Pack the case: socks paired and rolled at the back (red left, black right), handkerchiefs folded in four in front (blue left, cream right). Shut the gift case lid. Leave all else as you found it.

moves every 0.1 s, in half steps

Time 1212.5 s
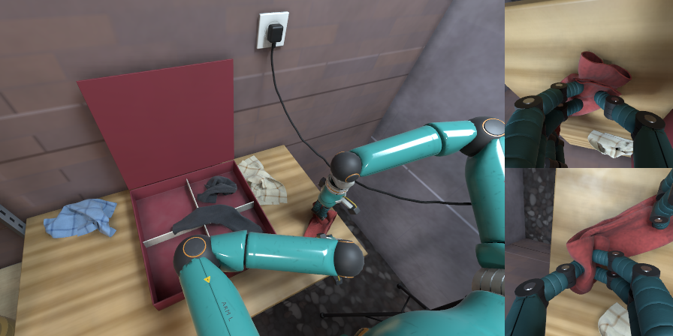C548 R571661354509599510427513433005t500488645i512510646m488510646e636581357 L561670329503587549405518473012t500515645i512486647m488486646e485624299

R494500490502474498500
R494500490502474500500
R494502490502476500500
R492502488502478498500
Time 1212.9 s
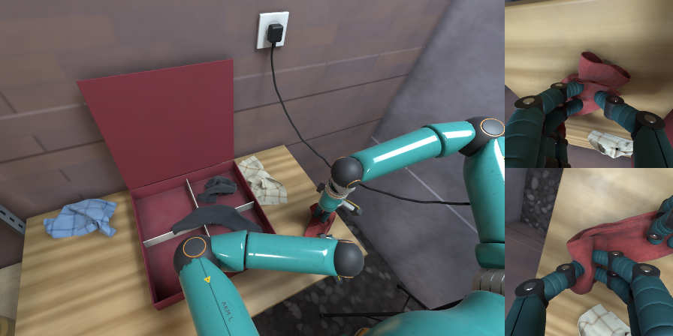C548 R570662352508599513442515420005t500488645i512510646m488510646e635581357 L561670329503587549405518473012t500515645i512486647m488486646e485624299

R492502488502478498500
R494502488502480498500
R498502492500488500500 Lt500502501
R500500498500496500500
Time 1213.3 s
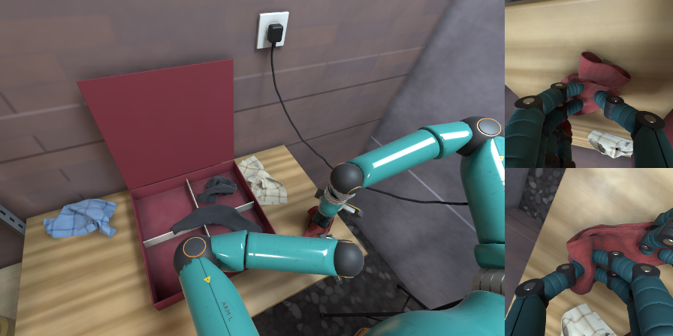C548 R569662349507599515454517413005t500488645i512510646m488510646e633581357 L561670329503587549405518473012t500515645i512486647m488486646e485624299

R500500502
hold
R498500498
R496502490502498500500
